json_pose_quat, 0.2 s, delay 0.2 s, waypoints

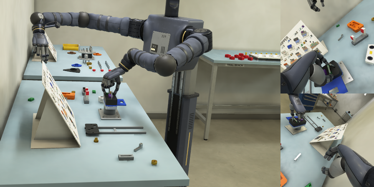R 578 -372 1088, 0 0 -100, 35 94 0, 27, tips 15 25 124, 24 68 126, 6 68 125, -10 40 66, -21 39 60. L 374 -74 964, 2 -1 -100, -85 52 -2, 21, tips 15 -22 124, 15 -72 125, 6 -45 63, -10 -43 56, -22 -42 51. Base. Camera 1601 1382 1490, -68 -69 -27, -72 69 8
{"right": {"position": [0.578, -0.372, 1.088], "rotation": [0.000, 0.177, 0.984, -0.001], "gripper": 0.027, "thumb": [0.015, 0.025, 0.124], "index": [0.024, 0.068, 0.126], "middle": [0.006, 0.068, 0.125], "ring": [-0.010, 0.040, 0.066], "little": [-0.021, 0.039, 0.060]}, "left": {"position": [0.374, -0.074, 0.964], "rotation": [0.005, -0.489, 0.872, -0.006], "gripper": 0.021, "thumb": [0.015, -0.022, 0.124], "index": [0.015, -0.072, 0.125], "middle": [0.006, -0.045, 0.063], "ring": [-0.010, -0.043, 0.056], "little": [-0.022, -0.042, 0.051]}, "base": [0.000, 0.000, 0.000]}

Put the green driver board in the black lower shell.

{"right": {"position": [0.578, -0.371, 1.087], "index": [0.024, 0.066, 0.126], "ring": [-0.010, 0.040, 0.065], "little": [-0.022, 0.039, 0.059]}, "left": {"position": [0.374, -0.073, 0.964], "rotation": [0.000, -0.487, 0.873, -0.001], "gripper": 0.026, "thumb": [0.015, -0.018, 0.124], "index": [0.015, -0.076, 0.125], "little": [-0.021, -0.042, 0.051]}}
